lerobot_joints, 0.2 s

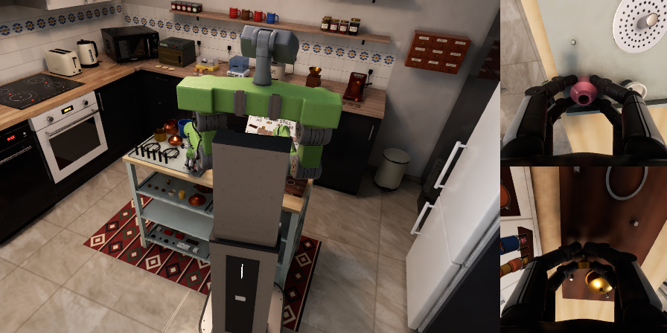R joints -16 -1 45 51 144 116 -18, 503 -60 47, 0 4 -100, -100 8 0, 3, tips 18 -10 144, 18 9 144, -18 19 146, -18 -17 147. L joints 29 -6 44 57 140 117 -89, 439 407 29, 0 0 -100, 94 -35 0, 16, tips 19 16 145, 18 -17 145, -18 -17 145, -18 17 145. Torso joints 818. Base. Camera -989 -100 1109, 81 10 -58, 17 -98 6
{"right_j1.pos": -15.7, "right_j2.pos": -0.6, "right_j3.pos": 44.5, "right_j4.pos": 51.4, "right_j5.pos": 143.6, "right_j6.pos": 116.4, "right_j7.pos": -18.4, "right_grip.pos": 2, "right_thumb_x.pos": 18.4, "right_thumb_y.pos": -10.3, "right_thumb_z.pos": 144.4, "right_index_x.pos": 18.4, "right_index_y.pos": 8.7, "right_index_z.pos": 143.8, "right_middle_x.pos": -18.4, "right_middle_y.pos": 18.9, "right_middle_z.pos": 146.4, "right_ring_x.pos": -18.4, "right_ring_y.pos": -16.6, "right_ring_z.pos": 146.9, "left_j1.pos": 28.9, "left_j2.pos": -6.3, "left_j3.pos": 44.3, "left_j4.pos": 57.2, "left_j5.pos": 140.1, "left_j6.pos": 117.2, "left_j7.pos": -88.9, "left_grip.pos": 13, "left_thumb_x.pos": 19.0, "left_thumb_y.pos": 15.6, "left_thumb_z.pos": 145.4, "left_index_x.pos": 18.4, "left_index_y.pos": -16.7, "left_index_z.pos": 145.3, "left_middle_x.pos": -18.4, "left_middle_y.pos": -16.7, "left_middle_z.pos": 145.1, "left_ring_x.pos": -18.4, "left_ring_y.pos": 16.7, "left_ring_z.pos": 145.4, "t1.pos": 818.1, "forward.pos": 0.0, "left.pos": 0.0, "turn_left.pos": 0.0}

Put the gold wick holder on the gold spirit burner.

{"right_j1.pos": -16.8, "right_j2.pos": -3.6, "right_j3.pos": 50.2, "right_j4.pos": 53.3, "right_j5.pos": 138.9, "right_j6.pos": 122.9, "right_j7.pos": -21.8, "right_grip.pos": 3, "right_thumb_x.pos": 18.4, "right_thumb_y.pos": -8.8, "right_thumb_z.pos": 143.3, "right_index_x.pos": 18.4, "right_index_y.pos": 6.7, "right_index_z.pos": 142.2, "right_middle_x.pos": -18.4, "right_middle_y.pos": 6.3, "right_middle_z.pos": 142.4, "right_ring_x.pos": -18.4, "right_ring_y.pos": -3.5, "right_ring_z.pos": 141.8, "left_j1.pos": 29.0, "left_j2.pos": -6.4, "left_j3.pos": 44.3, "left_j4.pos": 57.3, "left_j5.pos": 140.1, "left_j6.pos": 117.2, "left_j7.pos": -88.9, "left_grip.pos": 1, "left_thumb_x.pos": 18.6, "left_thumb_y.pos": 7.6, "left_thumb_z.pos": 142.3, "left_index_x.pos": 20.4, "left_index_y.pos": -3.6, "left_index_z.pos": 139.6, "left_middle_x.pos": -16.4, "left_middle_y.pos": -4.8, "left_middle_z.pos": 140.3, "left_ring_x.pos": -16.4, "left_ring_y.pos": 2.8, "left_ring_z.pos": 140.0, "t1.pos": 818.1, "forward.pos": -0.1, "left.pos": 0.0, "turn_left.pos": 0.0}
